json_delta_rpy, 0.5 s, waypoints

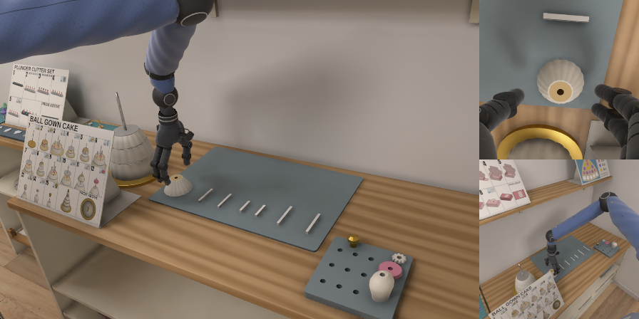R 757 -230 85, 1 7 -100, -100 0 -1, 99, tips 0 -62 177, 15 61 178, -15 60 178. Base. Camera -150 -1113 788, 72 49 -49, 52 -85 -10

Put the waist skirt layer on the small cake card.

{"arm": {"position": {"x": -2.9, "y": 2.5, "z": -55.3}, "rotation": {"roll": 0.1, "pitch": 0.1, "yaw": 0.0}, "grip": 0.66, "thumb": {"thumb_x": 0.0, "thumb_y": -0.4, "thumb_z": 0.1}, "index": {"index_x": 0.0, "index_y": 0.4, "index_z": 0.0}, "middle": {"middle_x": 0.0, "middle_y": 0.4, "middle_z": 0.0}}}
